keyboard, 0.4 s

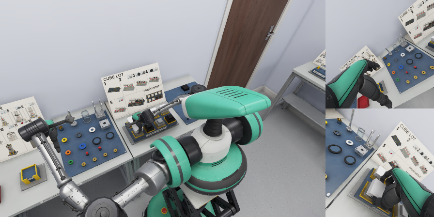R -98 910 704, 0 100 1, -53 -1 85, 28, tips 17 17 124, 16 76 125, 7 45 63, -10 43 56, -22 42 51. L -408 684 449, 0 100 -1, 50 -1 -86, 96, tips 15 12 123, 21 -106 124, 4 -106 125, -13 -107 122, -28 -104 102. Base. Camera 1017, 4 72 69, 100 -6 0

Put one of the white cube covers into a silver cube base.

R> a2 f7 w1 i1 e1 l1 x15
